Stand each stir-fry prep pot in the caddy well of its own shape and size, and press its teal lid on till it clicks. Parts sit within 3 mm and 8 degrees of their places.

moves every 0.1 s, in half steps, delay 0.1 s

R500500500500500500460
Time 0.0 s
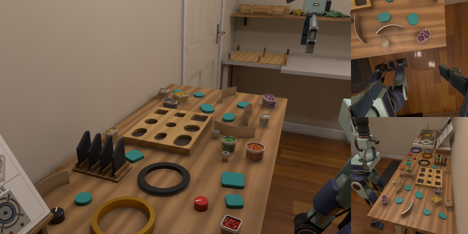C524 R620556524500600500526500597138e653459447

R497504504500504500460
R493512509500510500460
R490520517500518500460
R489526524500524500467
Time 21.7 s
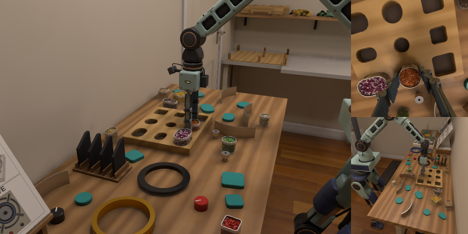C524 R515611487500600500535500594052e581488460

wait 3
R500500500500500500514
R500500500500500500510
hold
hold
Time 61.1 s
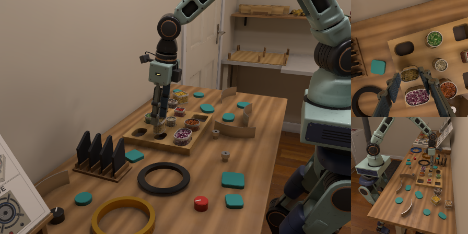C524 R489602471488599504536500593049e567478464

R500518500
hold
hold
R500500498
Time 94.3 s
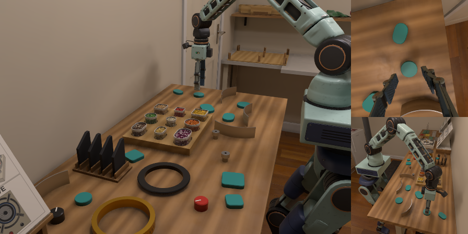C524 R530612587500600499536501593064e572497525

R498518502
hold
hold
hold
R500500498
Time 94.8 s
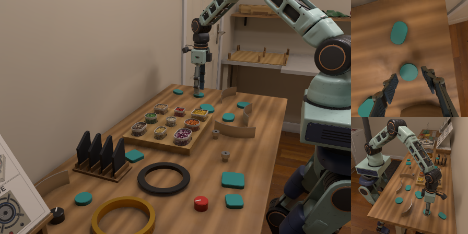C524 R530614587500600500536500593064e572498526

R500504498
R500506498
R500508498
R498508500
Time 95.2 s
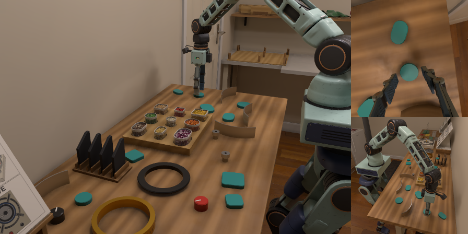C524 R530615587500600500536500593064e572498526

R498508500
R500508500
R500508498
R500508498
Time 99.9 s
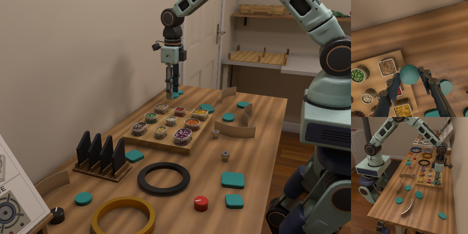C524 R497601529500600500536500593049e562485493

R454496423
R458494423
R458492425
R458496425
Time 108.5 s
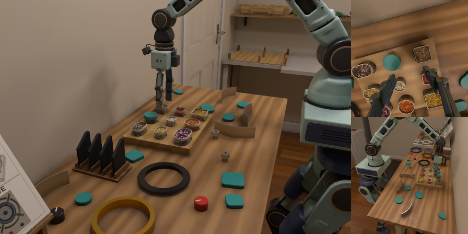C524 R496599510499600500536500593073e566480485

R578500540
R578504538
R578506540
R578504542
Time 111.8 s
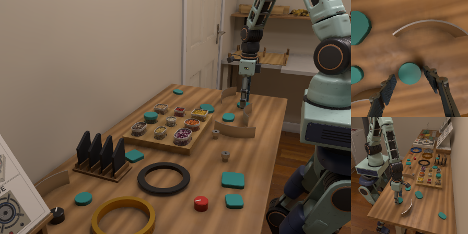C524 R576618555500600500536500593073e594473510

R500508500
hold
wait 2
R500500500500500500460
R500500500500500500460
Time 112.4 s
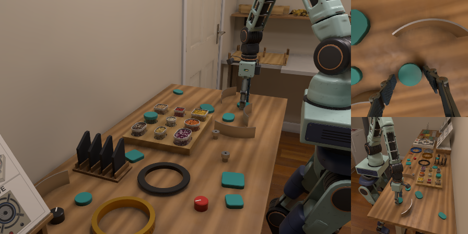C524 R576619555500600500536500593073e593474512

R500500500500500500460
R500500500500500500460
R500500500500500500490
R500500500500500500490
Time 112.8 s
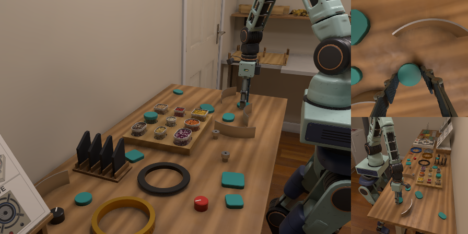C524 R576619555500600500536500593059e593474512

R500500500500500500490
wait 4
R498480500
R498458500
R502436500
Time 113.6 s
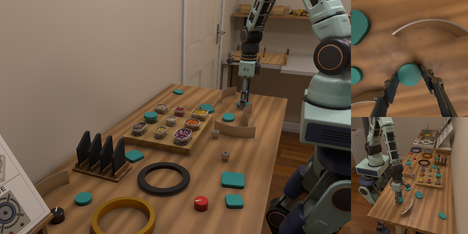C524 R576618555499600500536500593058e594473510

R502424498
R486434482
R467460462
R449482446
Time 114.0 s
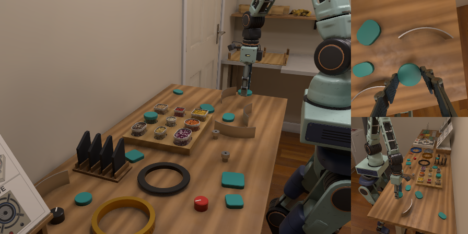C524 R575603553499600500536500593058e599467500

R439494437
R437498434
R441498435
R445498433
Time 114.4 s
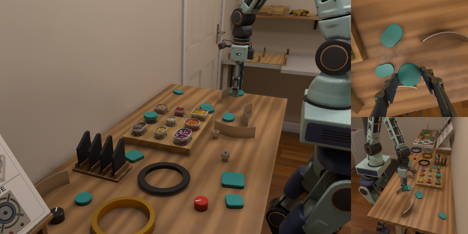C524 R561601538500600501536500593058e597465491

R445498431
R443498435
R439496435
R437496432
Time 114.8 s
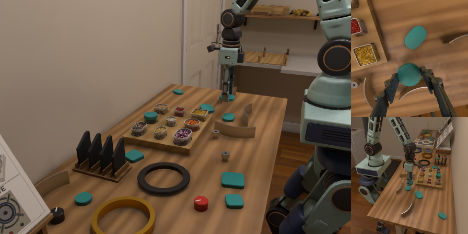C524 R550600525500600501536499593058e596464487

R438496429
R438498427
R438498429
R441500433
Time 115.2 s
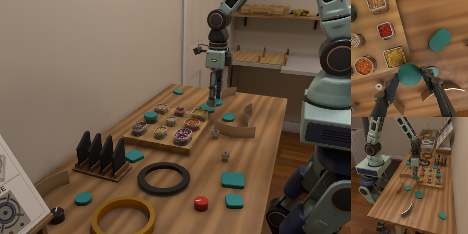C524 R535599508500600501536499593058e589466482

R443500433
R443498433
R445498436
R455508447
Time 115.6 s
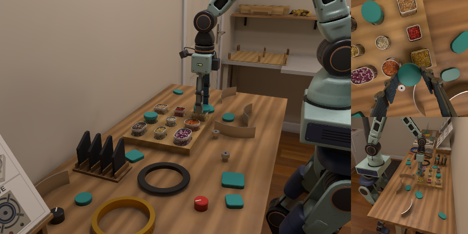C524 R522599493500600500536500593058e583468478

R469520464
R484526484
R495528495
R500518500
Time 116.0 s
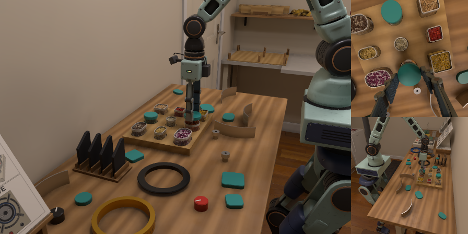C524 R516603486500600500536500593058e577471477

hold
R500500500
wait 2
R500502500
R500504500
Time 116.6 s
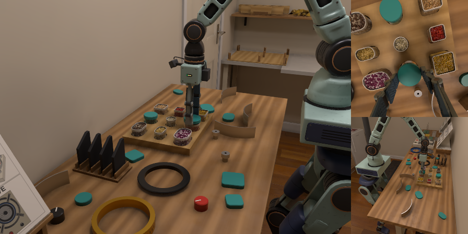C524 R516605486500600500536500593058e577471477

R500506500
R500506498
R500506498
R500506498
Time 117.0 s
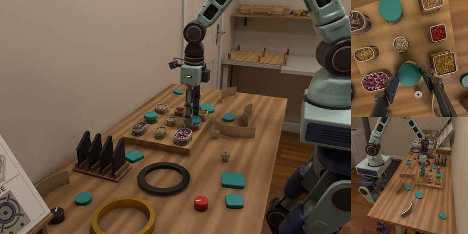C524 R516606486500600500536500593058e576472477

R500506500
R500506500
R500506500
R500506500
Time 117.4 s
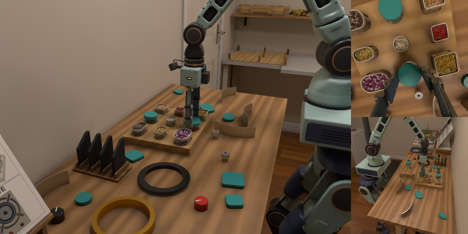C524 R516608486500600500536500593058e575472477

R500500500
hold
hold
hold
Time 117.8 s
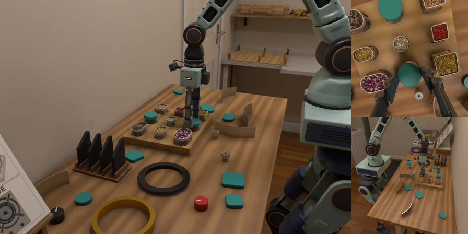C524 R516608486500600500536500593058e575472477

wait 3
R500504500
R500510500
R500516500
R500518500
hold
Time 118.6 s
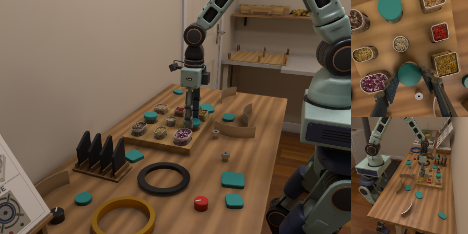C524 R516608486499600500536500593058e575472477

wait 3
R500518500
hold
hold
R500500500
R502498498
R502492498
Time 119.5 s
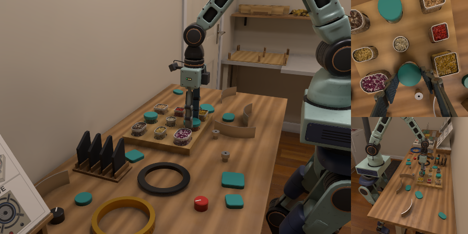C524 R516608486499600500536500593058e575472477

R502488498
R502490498
hold
hold
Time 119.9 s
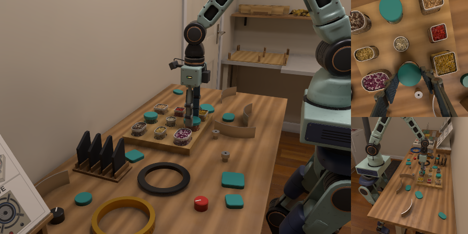C524 R516606486499600501535500593058e576472477

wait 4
R500506498
R500512498
R500510498
hold
R502502498
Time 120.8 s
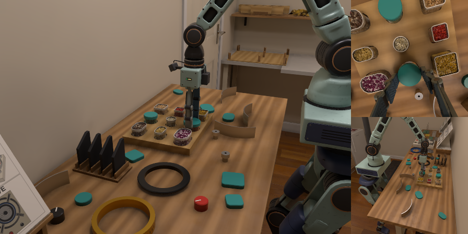C524 R516608486500600500535500593058e575472477

hold
R502502498498500498514
R502502498498500498508
R500502500500500500500
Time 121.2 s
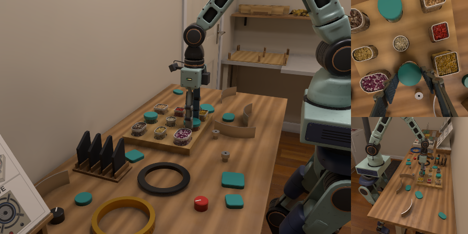C524 R517608486500600500536500593065e575472477

hold
hold
hold
R498478500
R497458504
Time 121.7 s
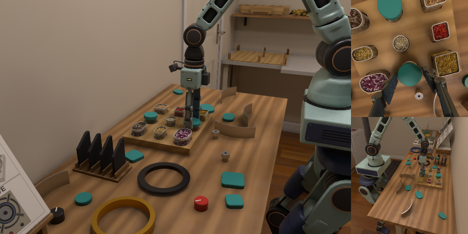C524 R517608486500600500536500593067e575473477

R495458527500504500500
R495470555500508500500
R494482577500512500500
R495492589500514500500
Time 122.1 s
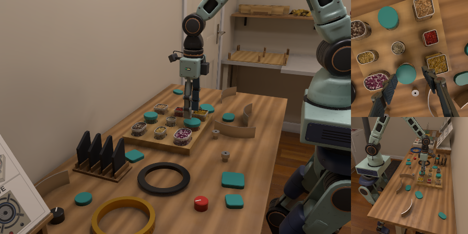C524 R516600492500600500538500592067e579470478

R494502596500514500500
R491504600500514500500
R491502598500516500500
R492502596500516500500
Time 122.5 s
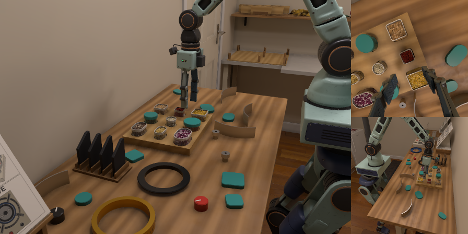C524 R514600515500600499549501587067e575474488

R490506592502514500500
R490506592502514500500
R490504590502514500500
R491500590500514502500
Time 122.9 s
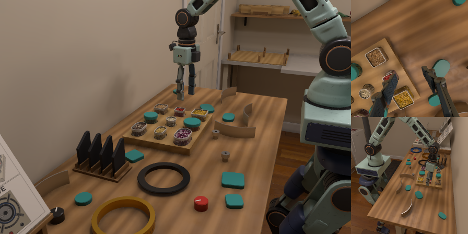C524 R512601535500600499559500581067e570480497

R490502594500514502500
R491506598502514500500
R489508598502514500500
R486508595500514502500
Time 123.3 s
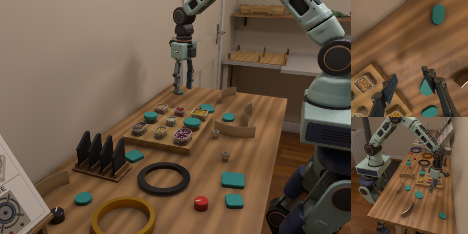C524 R510601554500600499566500575067e567486505

R488506594500514502500
R492506592502514500500
R494504592502514500500
R494504592502514502500
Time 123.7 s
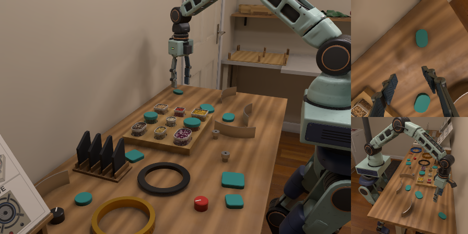C524 R507603577501600499575500567067e563502520

R493508590502516502500
R492516580502514502500
R493534555502508502500
R495548527
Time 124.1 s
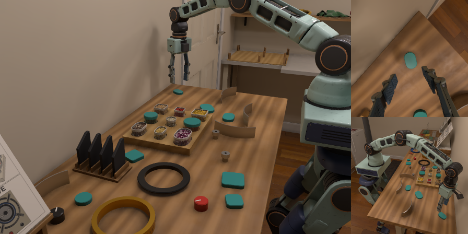C524 R506605595500600500581500558067e561519531

R497544508
R500532502
R500518500500500500500
hold
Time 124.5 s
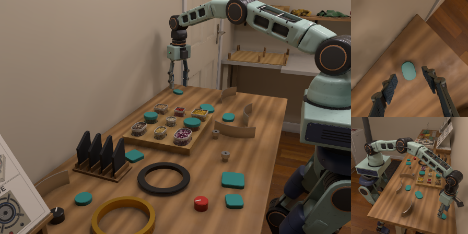C524 R506613597500600500581500558067e561523532

hold
hold
R500502500500500500483
R498508500
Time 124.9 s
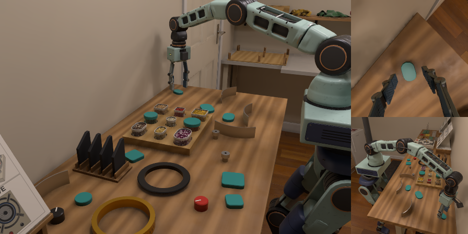C524 R506614597500600500581500558067e560524532

R498512498
R500514498
R500514498
R500514498
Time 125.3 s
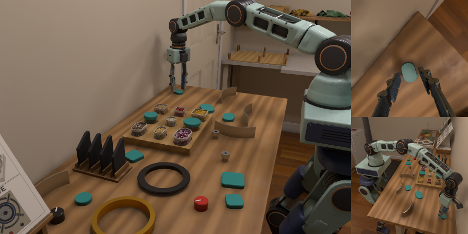C524 R505617597500600500581500558050e560525532

R498512498
R498508498
hold
hold
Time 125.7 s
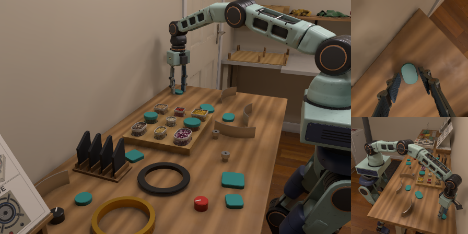C524 R505619597500600500581500558050e560526532

R500500500
hold
R500500500500500502460
R500500500500500502460
R500500500500500500460
R498500500500500500463
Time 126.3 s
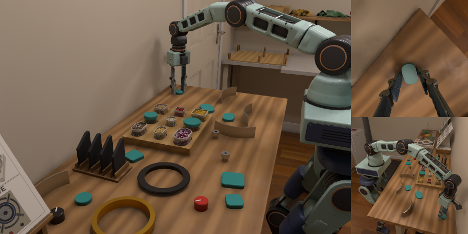C524 R505619596499600500581501558037e560525532

hold
hold
hold
hold
R502480502
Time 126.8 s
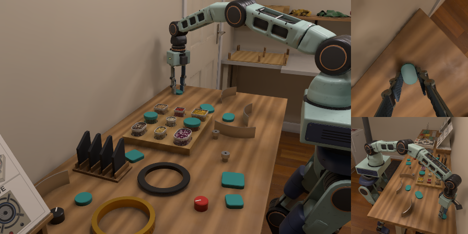C524 R505619596499600500581501558037e560525532

R504458501
R508436497
R509428489500502498500
R504440465500506498500
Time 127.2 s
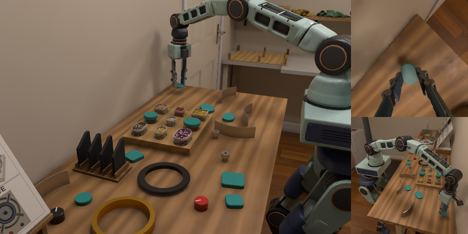C524 R506609596499600500582501558037e561520531

R498464440500512500500
R492480420500518500500
R487486415500520498500
R484492411500520498500
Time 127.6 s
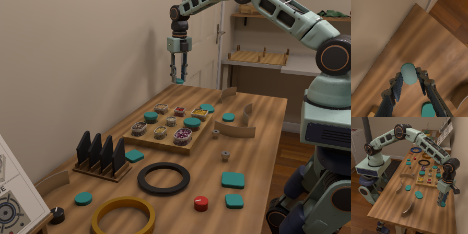C524 R505601582499600501587501549037e562505522

R486496407498522498500
R486496405498522500500
R486494407500520500500
R486496407500520498500
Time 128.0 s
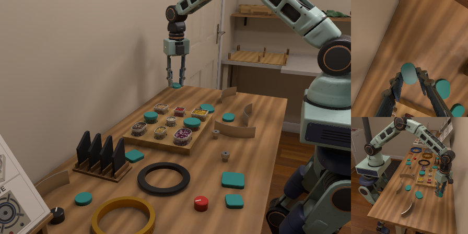C524 R501600560499600501595501532037e561492505

R486498405498520498500
R487500403498520500500
R492502404500520500500
R490502405500520500500
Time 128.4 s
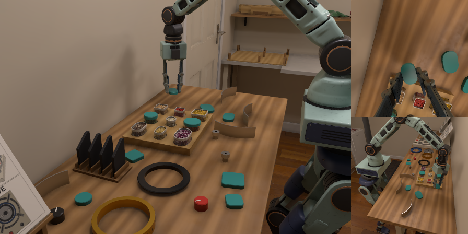C524 R499600541499600500598501519037e561488496

R486500407498520498500
R484498409498522498500
R484498411500522500500
R487496413500520500500
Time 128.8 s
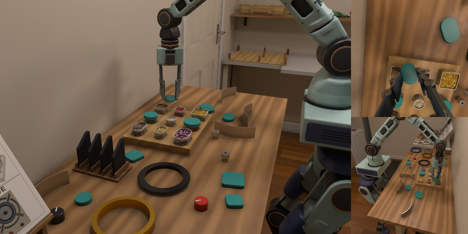C524 R496600521500600500600500503037e561484485

R486494409498520500500
R488496409498520500500
R486498407500520500500
R487500403500520498500
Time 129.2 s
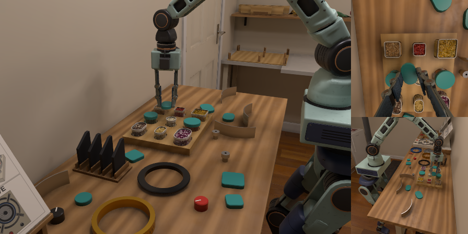C524 R493599501500600500599500487037e562481474

R489504401498520498500
R491506402498520500500
R493506412500520500500
R492510426500516500500
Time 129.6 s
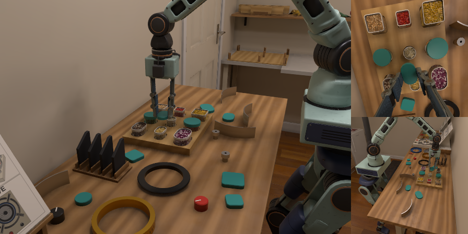C524 R491600480500600500596500472037e563481464

R491518447498512500500
R494524471
R497524490
R500516500
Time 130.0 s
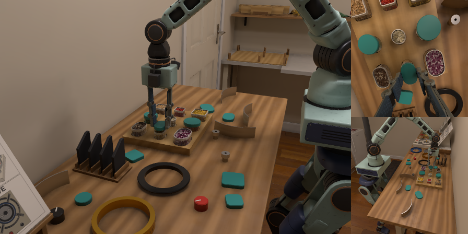C524 R490604470500600500594499465037e561484458

R500506502
hold
R500500500502500500500
R500500500
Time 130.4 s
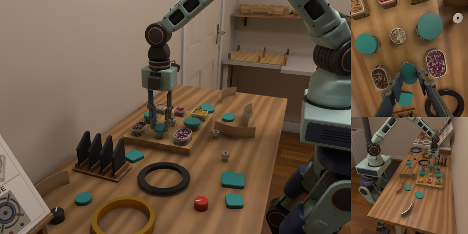C524 R490605470500600499594500465037e561484458

hold
hold
R498500502
R497502504
R499504504
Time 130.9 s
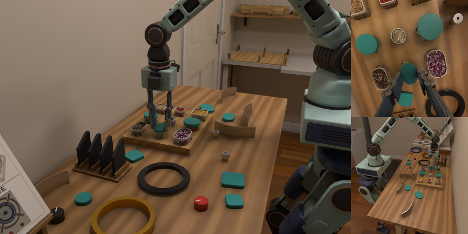C524 R489605470500600500594500465037e560484457

R498504502500500502500
R500504500
hold
R498504500
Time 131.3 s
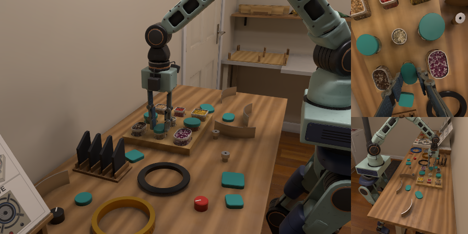C524 R489606471500600500594501465037e560485458

R498504500
R498506500
R500504500
R500504500
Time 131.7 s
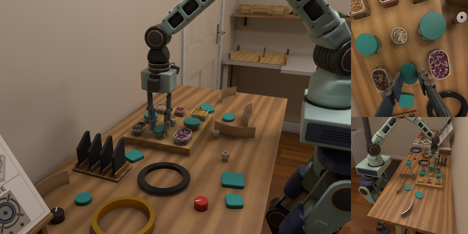C524 R489607471500600500594501465037e560485458

R502504502
hold
R500500500
hold
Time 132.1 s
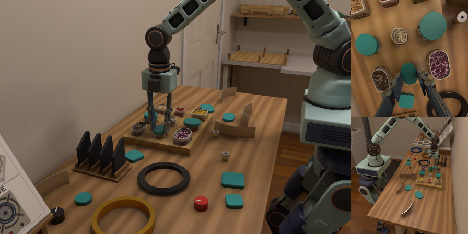C524 R489607471499600500594501465037e560485458

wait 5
R500506500
R500512500
R500516500
R500518500
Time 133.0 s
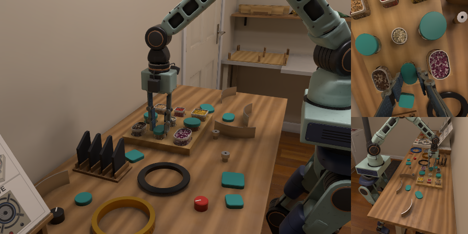C524 R489608471499600500594501465037e559486458

R500518500
R500520500
hold
hold
R500522500
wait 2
R498502500
R498500500
